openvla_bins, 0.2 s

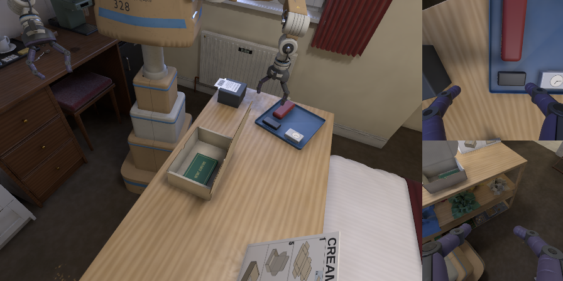R -527 -232 797, 36 92 16, -83 39 -38, 67, tips 0 -42 146, 0 41 146. L 262 -194 1039, -8 67 74, 78 51 -38, 102, tips 0 60 146, 0 -59 147. Base. Camera 736, 7 -68 -73

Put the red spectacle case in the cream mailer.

128 128 128 128 128 128 136 128 128 128 128 128 128 161 124 143 128 130 131 208 128 128 128 128 128 128 128 128 128
